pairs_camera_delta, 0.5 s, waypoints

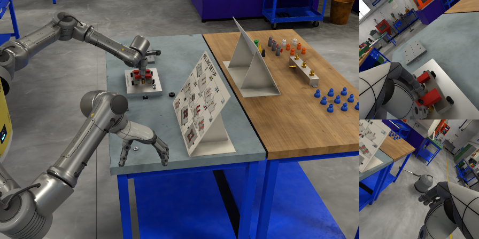R -110 117 1248, -1 84 54, 99 -8 14, 104, tips 9 -10 133, 25 112 135, 7 113 135, -11 113 131. L -184 -227 2118, -1 82 57, 17 56 -81, 17, tips 16 -32 134, 25 -65 136, 7 -66 135, -12 -47 60. Base. Camera 1035, 0 -84 -54

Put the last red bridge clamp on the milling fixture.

R: position x=+0 y=+1 z=-1 rotation rx=-0.2 ry=+0.0 rz=+0.0 | L: position x=+0 y=+5 z=+3 grip=-14 thumb thumb_x=+0 thumb_y=-8 thumb_z=-2 index index_x=+0 index_y=+4 index_z=-1 middle middle_x=+0 middle_y=+3 middle_z=-1 ring ring_x=+0 ring_y=+0 ring_z=+0 | base forward=+0 left=+0 turn_left=+0.0
